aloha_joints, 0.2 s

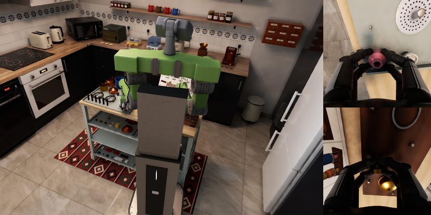R joints -16 0 43 51 144 115 -18, 503 -60 39, 0 4 -100, -100 8 0, 0, tips 18 -8 143, 18 6 142, -18 18 146, -18 -16 146. L joints 29 -6 44 57 140 117 -89, 439 407 29, 0 0 -100, 94 -35 0, 16, tips 19 16 145, 18 -17 145, -18 -17 145, -18 17 145. Torso joints 818. Base. Camera -989 -100 1109, 81 10 -58, 17 -98 6
[0.505, -0.110, 0.772, 0.998, 2.446, 2.045, -1.551, 0.13, 0.019, 0.016, 0.145, 0.018, -0.017, 0.145, -0.018, -0.017, 0.145, -0.018, 0.017, 0.145, -0.275, -0.003, 0.757, 0.891, 2.521, 2.006, -0.307, 0.00, 0.018, -0.008, 0.143, 0.018, 0.006, 0.142, -0.018, 0.018, 0.146, -0.018, -0.016, 0.146, 0.818, 0.000, 0.000, 0.000]

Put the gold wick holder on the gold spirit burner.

[0.505, -0.110, 0.772, 0.998, 2.446, 2.045, -1.551, 0.01, 0.019, 0.008, 0.142, 0.020, -0.004, 0.140, -0.016, -0.005, 0.140, -0.016, 0.003, 0.140, -0.275, -0.003, 0.758, 0.891, 2.521, 2.006, -0.307, 0.00, 0.018, -0.006, 0.142, 0.018, 0.002, 0.141, -0.018, 0.002, 0.140, -0.018, 0.001, 0.139, 0.818, 0.000, 0.000, 0.000]
